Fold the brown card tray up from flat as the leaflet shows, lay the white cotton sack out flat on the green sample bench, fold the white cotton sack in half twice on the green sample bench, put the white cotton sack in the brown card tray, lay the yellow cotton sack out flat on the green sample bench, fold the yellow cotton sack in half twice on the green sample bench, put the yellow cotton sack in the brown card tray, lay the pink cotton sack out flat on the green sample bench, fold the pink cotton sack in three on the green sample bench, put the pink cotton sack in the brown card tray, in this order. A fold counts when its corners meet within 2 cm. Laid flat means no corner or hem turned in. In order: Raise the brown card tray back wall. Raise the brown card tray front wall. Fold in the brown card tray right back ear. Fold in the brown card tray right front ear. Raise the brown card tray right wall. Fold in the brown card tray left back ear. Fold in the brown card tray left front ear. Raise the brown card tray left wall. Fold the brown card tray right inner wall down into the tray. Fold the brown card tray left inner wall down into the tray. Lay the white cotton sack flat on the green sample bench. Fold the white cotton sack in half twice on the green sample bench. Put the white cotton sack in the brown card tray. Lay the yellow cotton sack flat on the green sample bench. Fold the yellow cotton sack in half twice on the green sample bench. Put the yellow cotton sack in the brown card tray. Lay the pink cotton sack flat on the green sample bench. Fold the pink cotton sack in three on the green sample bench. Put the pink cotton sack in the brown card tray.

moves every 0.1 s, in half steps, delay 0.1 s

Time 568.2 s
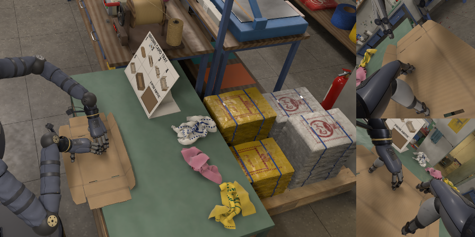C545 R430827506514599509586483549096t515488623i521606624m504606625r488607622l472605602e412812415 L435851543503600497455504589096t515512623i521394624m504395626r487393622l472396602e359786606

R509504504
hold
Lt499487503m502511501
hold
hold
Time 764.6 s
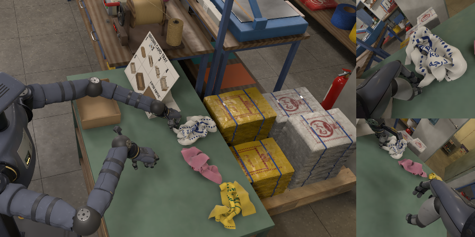C545 R496812486500600500590500544052t515514624i523581625m506580625r490540566l478539560e454770397 L530850580504600503420505440000t515465625i525452625m509450626r490457556l478458551e430788577

L469458489
L469456489
L478466491
L488484495
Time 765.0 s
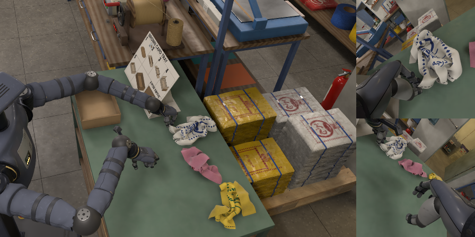C545 R495811486500600500590500544052t515514624i523581625m506580625r490540566l478539560e454770397 L524843578504600503420505440000t515465625i525452625m509450626r490457556l478458551e426785583

hold
hold
hold
hold
hold
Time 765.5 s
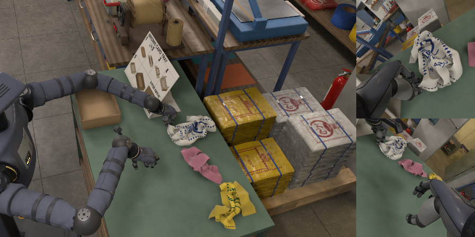C545 R496812486500600500590500544052t515514624i523581625m506580625r490540566l478539560e454770397 L524842577504600503420505440000t515465625i525452625m509450626r490457556l478458551e425784585

L500498500
L498498501
hold
hold
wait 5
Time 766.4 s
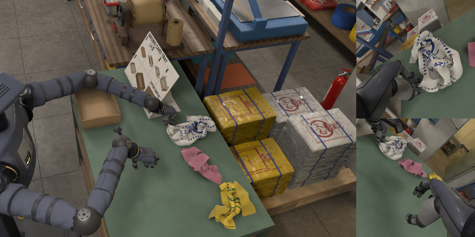C545 R496812486500600500590500544052t515514624i523581625m506580625r490540566l478539560e454770397 L523841578504600503420505440000t515465625i525452625m508450626r490457556l478458551e424784585

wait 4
R503502505502498499500 L486502494500502500500
R504506512 L469502489500506500500
R506510517500496500500 L452504484498510501500
R507512523 L439506477499514503500e460492541
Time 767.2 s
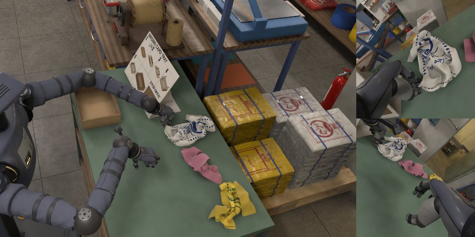C545 R496813488500600500589500545052t515514624i523581625m506580625r490540566l478539560e454771397 L519842576504600503418505442000t515465625i525452625m508450626r490457556l478458551e422784588

R508514525500496500500 L435508475499514503500
R509514522500494500500 L434506473497514504500
R511514521 L434506473497514504500
R510514524500496500500 L434506473499516503500
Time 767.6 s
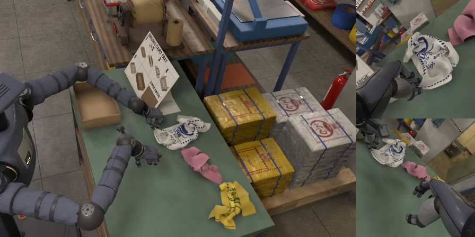C545 R499815493499600500588500548052t515514624i523581625m506580625r490540566l478539560e455772402 L505843570503600501413503451000t515465625i525452625m508451626r490457556l478458551e413783596

R510512524500496500500 L434506475499516503500
R509512522500496500500 L436506476497514504500e463496524
R507510519501496497500 L449504479497510504500e472494516
R505508513 L463504485499508503500e478494514
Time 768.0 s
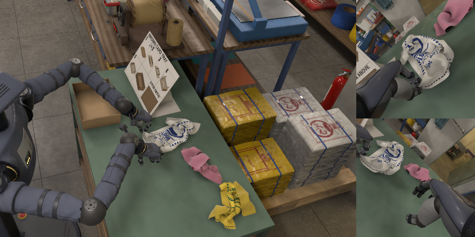C545 R501818498499600500586501551052t515514624i523581625m506580625r490540566l478539560e456774407 L491845565501600501408501461000t515465625i525452625m508451626r490457556l478458551e404783603

R503506505500498500500 L480502492
hold
R500498500
hold
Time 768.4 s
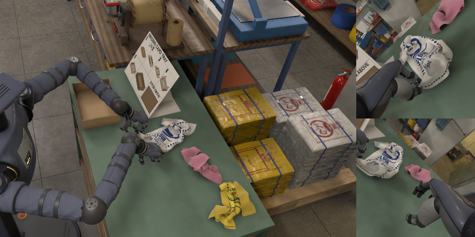C545 R501819499500600500585500552052t515514624i523581625m506580625r490540566l478539560e457775409 L487845564500600500407501463000t515465625i525452625m508451626r490457556l478458551e401782604

hold
hold
hold
R499500498
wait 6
R501508515503504501500 L496498502497508499500
R504516534503506501500 L494498505493516499500
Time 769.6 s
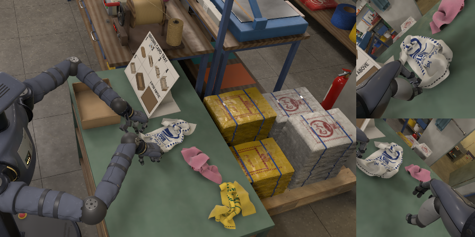C545 R501819499500600500585500552052t515514624i523581625m506580625r490540566l478539560e457775409 L487845564500600500407500463000t515465625i525452625m508451626r490457556l478458551e401782604

R507528557504508503500 L490498512491522500500
R508536572505510502500e502518571 L489496517488528499500
R508540577505512502500e498520575 L489494517487532497500
R510538576507512501500e494520577 L489494514487532497500
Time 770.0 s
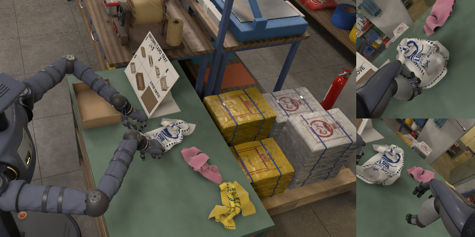C545 R503825510498600503588500547052t515514624i523581625m506580625r490540566l478539560e457778420 L485844565500600494402499479000t515466626i525452625m508451626r490457556l478458551e395781607

R510540576508512503500e489526580 L489494514486532498500
R510538571505510502500e485522580 L489492514486532498500
R506532560505508502500e484516566 L490494512490526498500
R504522543504508500500 L493496508493518499500
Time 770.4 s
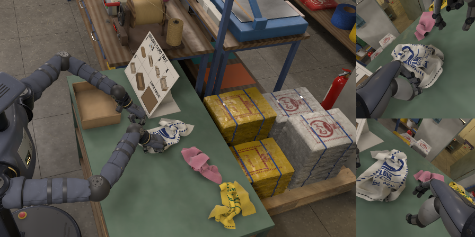C545 R505833527496600508592501539052t515514624i523581625m506580625r490540566l478539560e455783437 L483843568499599484400499503000t516466626i525452625m508451626r490457556l478458551e388780610

R504510521 L497498504
R503502505
hold
hold
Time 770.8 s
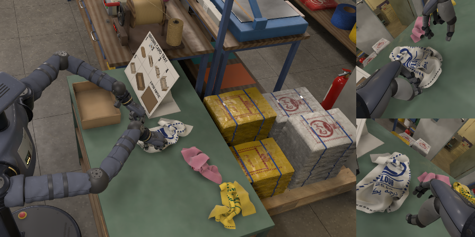C545 R506837533496599510593500536052t515514624i523581625m506580625r490540566l478539560e453784444 L482843569498598481401500511000t516466626i525452625m508451626r490457556l478458551e386780611

hold
hold
R485510510498508501500t500503500i500497500m500497500
R472522521497516499500t500511499i500495500m500496500r500500499l500500499
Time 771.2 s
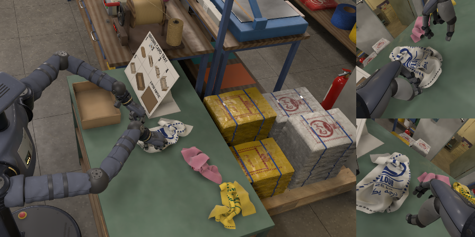C545 R506836533496599510593500536052t515514624i523581625m506580625r490540566l478539560e453784444 L482843569498598481401500511000t516466626i525452625m508451626r490457556l478458551e386780611

R465534529496518497500t500502500i500497500m500497500r500500499l501500500
R468542525495516498500t501512498i500494499m500494499l501500499
R480544514497510499500t500496500i501500500m501500500r500500501l501500500
R495540503m500501500
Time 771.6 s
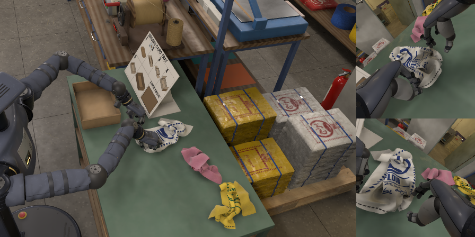C545 R499843538498600507597500525040t515521624i523576625m506576625r490540566l479539559e450787451 L482843570498598481401500511000t516466626i525452625m508451626r490457556l478458551e386780611

R502530499t499493501m500503501
R499522498i500501500
hold
R500504500
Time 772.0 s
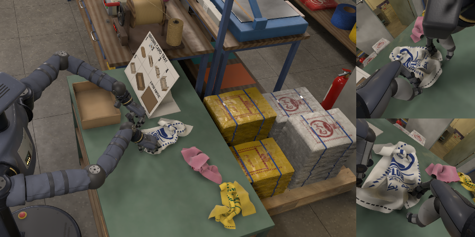C545 R499850538498600507597500523045t515517624i524577625m506577625r490540566l479539559e449791453 L482843569498598481401500511000t516466626i525452625m508451626r490457556l478458551e386780611

R500502500
L500500500500502500500
Ri499501500 L500500500
hold
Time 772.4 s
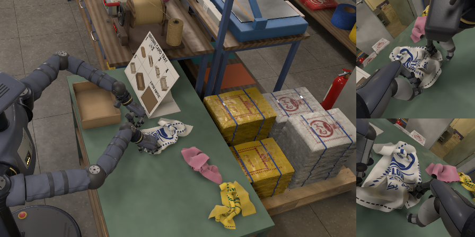C545 R499851538499600507597500523046t515516624i524577625m506577625r490540566l479539559e449791453 L482843569498598481401500512000t516466626i525452625m508451626r490457556l478458551e386780611

hold
R500504500
hold
Ri501500500
R500506500
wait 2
Rt500504500i500496500m500497501
Rt500505500i500495500m500496500
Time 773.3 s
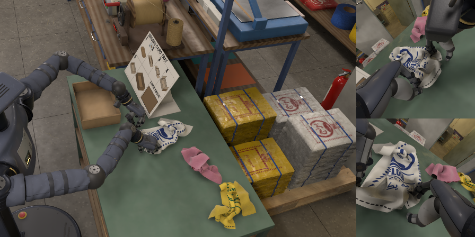C545 R499851539499600507597499523046t515516624i524577625m506577625r490540566l479539559e449791453 L482842569498598481401500512000t516466626i525452625m508451626r490457556l478458551e386780611

Rt500505500i500495500m500496500
Rt500504500i500495500m500496500
R497504499t500504500i500495500m500496501
Rt500504500i500495500
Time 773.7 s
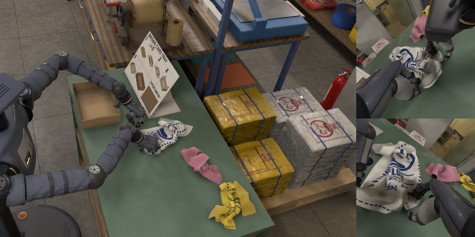C545 R499851539499600507597499523035t515522624i524572625m506572624r490540566l479539559e449791453 L482842569498598481401500512000t516466626i525452625m508451626r490457556l478458551e386780611

Rt500504500i500495500m500496501
Rt500504500i500495500m500496501
Rt500504500i500495500m500496500
Rt500505500i500495500m500496500
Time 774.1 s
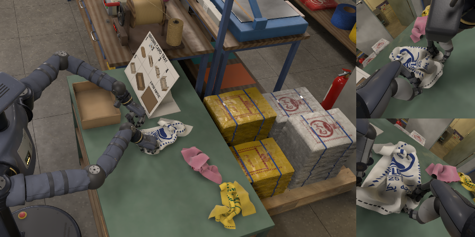C545 R499851539499600507597499523023t515527624i524565625m506565625r490540566l479539559e449791453 L482842569498598481401500512000t516466626i525452625m508451626r490457556l478458551e386780611

Rt500505500i500495500m500496501
Rt500504500i500495500
Rt500505500i500495500m500496501
R500506500t500505500i500495500m500496501
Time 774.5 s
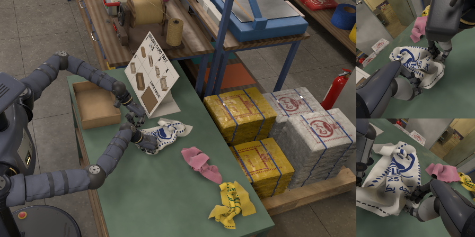C545 R499851539499600507597499523012t515532624i524559625m506560625r490540566l479539559e449791453 L482842569498598481401500512000t516466626i525452625m508451626r490457556l478458551e386780611

Rt500505500i499495500m500496501
Rt500505500i499494500m500496501
R497508499t500505500i500494500m500496501
Rt500506500i500494499m500496500
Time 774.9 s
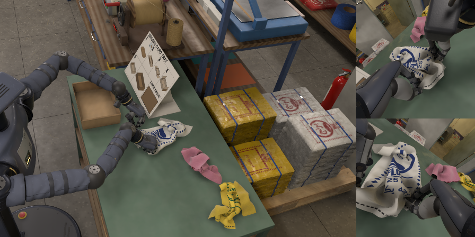C545 R499851539499600507597499523001t515537625i524553626m506554625r490540566l479539559e449791453 L482842569498598481401500512000t516466626i525452625m508451626r490457556l478458551e386780611

Rt499507499i500494498m500495500
R499506498t499506498i499496498m500499499r500500499
Rt500511496i498494498m500496498r500500498l500500499
Rt500516495i497492497m500495497r500500497l500500497
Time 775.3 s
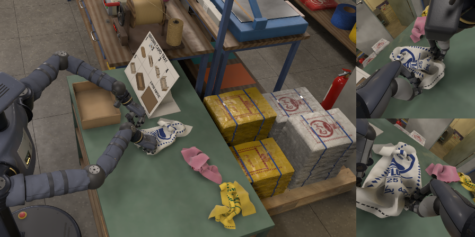C545 R499851539499600507597499523000t516538626i525551626m506552625r490540566l479539559e449791453 L482842569498598481401500512000t516466626i525452625m508451626r490457556l478458551e386780611

Rr500500497
Rr500500497l501500497
Rr500500497
Rr500500497l501501498
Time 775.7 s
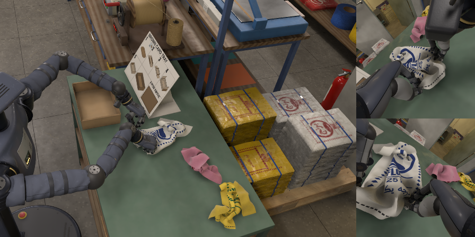C545 R498851539499600507597500523000t516539626i525552626m507552625r490540562l479539556e449791453 L482842569498598481401500512000t516466626i525452625m508451626r490457556l478458551e386780611

Rr500500497l500500498
Rr500500497l500500498
Rl500500498
Rr499501498l500501498
hold
Rl500501499
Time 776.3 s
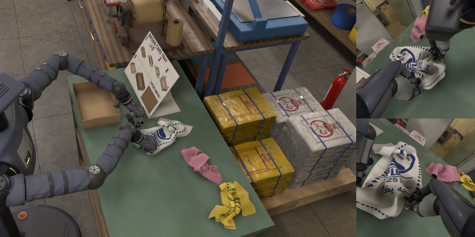C545 R498851539499600507597500523000t516539626i525552626m507552625r491540558l479540553e449791453 L482842569498598481401500512000t516466626i525452625m508451626r490457556l478458551e386780611

Rr500501499l500501499
hold
Rr500501499l500501499
Rr500502499
Rt501520492i496489496m499492496
R500506500t502526489i495486495m498489495l500500501
R501504497i495486494m498489494
R502500495
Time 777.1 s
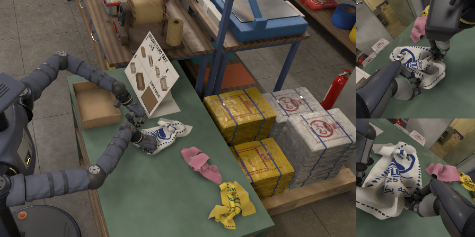C545 R498851539499600507597500523000t516539625i525551626m506551625r490543556l478542551e449791453 L482842569498598481401500512000t516466626i525452625m508451626r490457556l478458551e386780611

R501490484498496501500
R502476470498490501500t502526489l500500499
R504464460500488500500
R503460453500488500500
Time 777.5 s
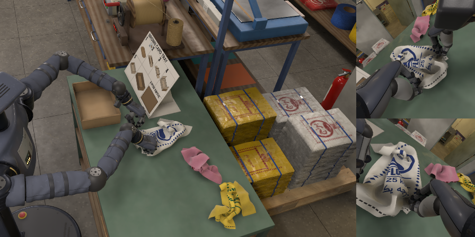C545 R499848535498600506596500526000t515539625i526550626m505550625r490543556l478542551e451790448 L482843570497598481401500512000t516466626i525452625m508451626r490457556l478458551e386780611

R502464456501488502500
R503472467501490502500l501500500
R502482481500492500500
R500492491
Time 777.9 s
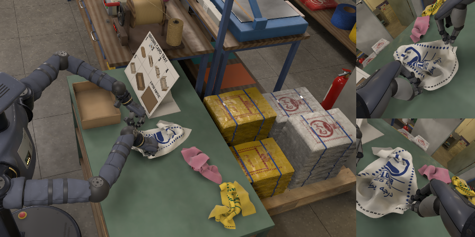C545 R499841526497600507594500534000t515539625i526550626m505550625r490543556l478542551e455787436 L482842569498598481401500512000t516466626i525452625m508451626r490457556l478458551e386780611

R501498497
hold
hold
hold
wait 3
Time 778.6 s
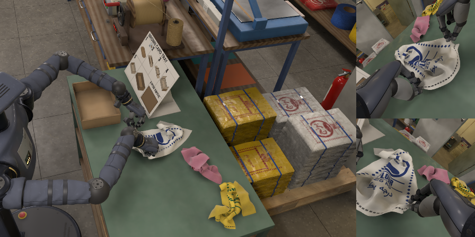C545 R500840525497600506593500536000t515539625i526550626m505550625r490543556l478542551e455787435 L482843569498598481401500512000t516466626i525452625m508451626r490457556l478458551e386780611

R496482484498502501500e505480488 L500480487504498498500
R493462465 L499458471506498499500
R492438445497504499500 L496434453509498500500
R490424431496504497500 L497420441511496499500
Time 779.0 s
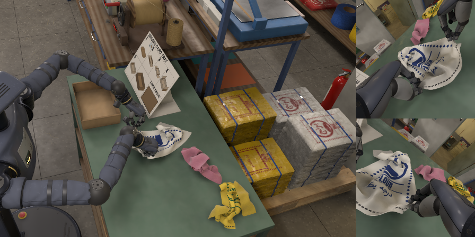C545 R499835520497600505594501535000t515539625i526550626m505550625r490543556l478542551e456783431 L482837566498599484401500511000t516466626i525452625m508451626r490457556l478458551e387779611

R489416425495504498500 L497412437513496498500
R487416426496504500500 L496412439513496500500
R487416426496504500500e497450437 L496412439513496500500e545462482
R489418425494504501500e493448438 L498412438513496500500e549456477
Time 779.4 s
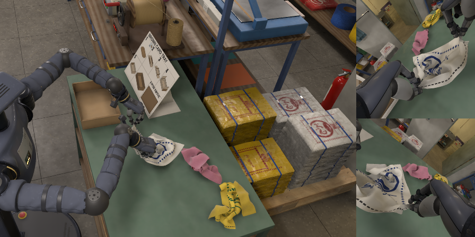C545 R496817505499600503595500532000t515539625i526550626m505550625r490543556l478542551e457775417 L481818553500600493400500507000t516466626i525452625m508451626r490457556l478458551e392774609

R487420421494506501500e489454438 L499416436510498502500e552458474
R485422418496506502500e485458436 L499422433505498502500
R486426415497504504500 L499428433504496503500
R485430413498504505500 L499432431502494504500
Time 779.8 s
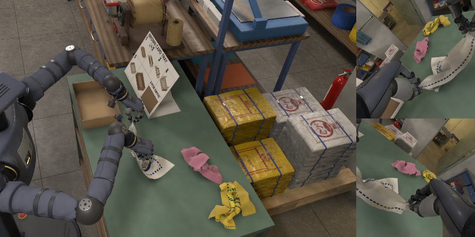C545 R493800487499600500596501528000t515539625i526550626m505550625r490543556l478542551e455765403 L481800539500600500400500505000t516466626i525452625m508451626r490457556l478458551e403765603

R484432412500506504500 L498432429500496504500
R484430412499506503500 L499432428500496504500
R484430412497506504500 L499432428499496503500e543448447
R481432415498504505500 L495434433499496503500
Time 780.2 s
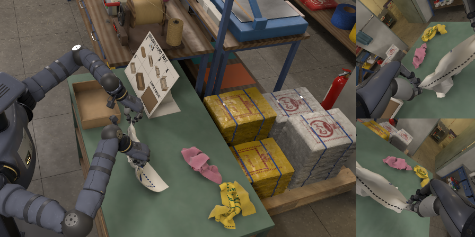C545 R489785468497600500597503524000t515539625i526550626m505550625r490543556l478542551e449759388 L481785524497600500400497501000t516466626i525452625m508451626r490457556l478458551e415756593

R465436432499504507500 L475438446499496507500
R444440452498502510500e472468467 L452442459498498510500
R423446472497502513500 L426446475498500510500
R407448485497500515500 L407450485497500513500
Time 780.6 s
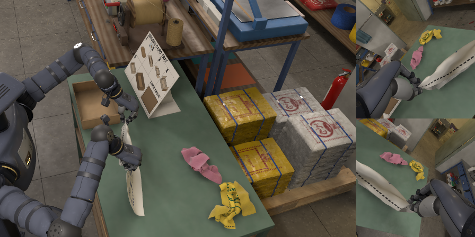C545 R480771454491600499597509522000t515539625i526550626m505550625r490543556l478542551e443754378 L473772512491600499400491499000t516466626i525452625m508451626r490457556l478458551e420746584

R401452490497500515500e471448488 L401452490498500514500
R401452490497500515500e455428482 L401454490499500516500
R400452488497500515500e452430484 L402454487499500516500e466452499
R400458488499500516500e456444489 L402458487499500516500e458446501
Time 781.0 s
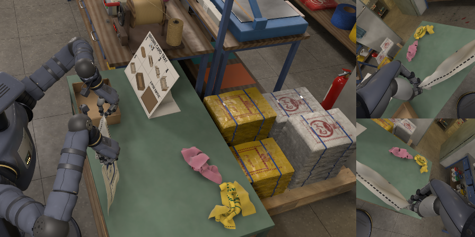C545 R461762452482598498596518521000t515539625i526550626m505550625r490543556l478542551e436743374 L454763510483598498402483499000t516466626i525452625m508451626r490457556l478458551e416739584

R399478491497500517500e464462487 L400478488497500517500e466462504
R401502490498500519500e462470483 L402504487496500518500
R410532490497500521500e469488478 L410532490497500520500
R421552491497500521500e484504481 L423552490497500521500
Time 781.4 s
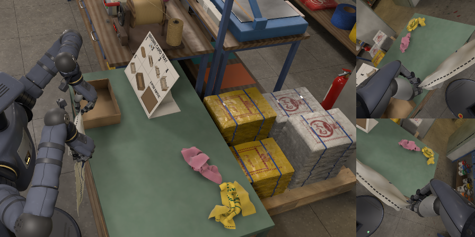C545 R439757450471596497593529521000t515539625i526550626m505550625r490543556l478542551e427733371 L432758507472596497404472499000t516466626i525452625m508451626r490457556l478458551e408731584

R445556494498500519500 L446558491498500519500
R470550498498500514500 L469552496497500517500
R488532499498500510500 L487532500
hold
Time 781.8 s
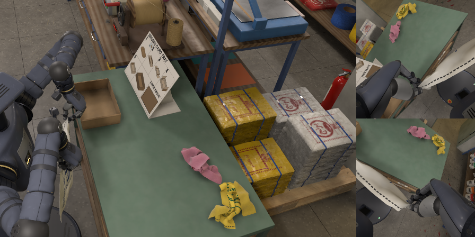C545 R425769448459591495589542520000t515539625i526550626m505550625r490543556l478542551e425736367 L418770506459591495409458499000t516466626i524452625m508451626r490457556l478458551e408734587

R498500501
hold
hold
B500500504
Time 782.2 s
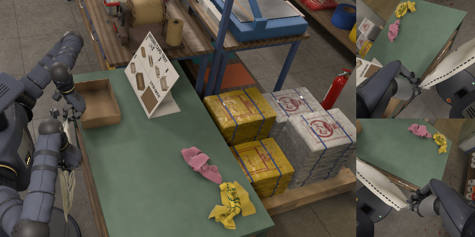C545 R425769448458590495588542520000t515539625i526550626m505550624r490543556l478542551e425736367 L418770506458591495409458500000t516466626i524452625m508451626r490457556l478458551e409735587

B500500517
B500500535
R500498504 B500500551
L498500505 B500500559
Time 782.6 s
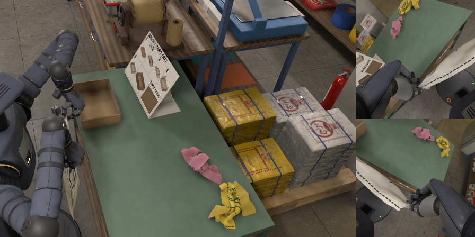C545 R427769453458590492587542527000t515539625i526550626m505550624r490543556l478542551e430736371 L416770510459591492409458493000t516466626i524452625m508451626r490457556l478458551e403735590

R500500504 B500500559
B500500552
Rt503526489 B500500538
B500500519
